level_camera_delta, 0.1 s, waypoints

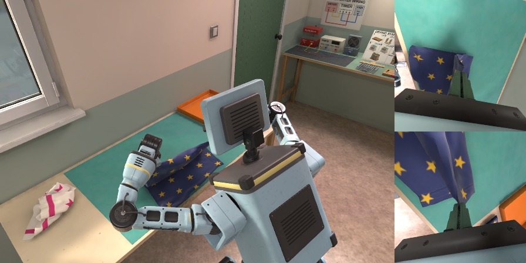R 72 955 1248, -23 91 33, -52 -41 75, 3. L -246 895 954, -20 94 29, -54 -35 77, 2. Base. Camera 1091, -1 58 81, 100 2 0

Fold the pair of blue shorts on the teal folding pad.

R511516485502500502497 L515532477495500496498 B500500500
